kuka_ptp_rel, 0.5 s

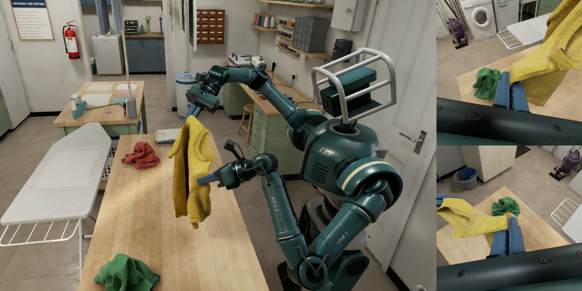R joints 134 36 -108 87 116 -51 -11, 569 -86 1395, 59 50 -63, 78 -56 29, 2. L joints 57 27 -29 119 40 -87 11, 544 101 1275, 80 -40 -45, -54 -81 -25, 3. Torso joints 503. Base. Camera 636 864 1790, -16 -88 -46, -99 17 2

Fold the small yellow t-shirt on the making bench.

R: PTP_REL {A1 -2.80, A2 4.24, A3 3.55, A4 2.15, A5 4.19, A6 -3.92, A7 -10.34}
R: GRIP(0.0)
L: PTP_REL {A1 5.74, A2 3.21, A3 4.07, A4 -4.62, A5 19.42, A6 -5.04, A7 -13.42}
L: GRIP(1.2)
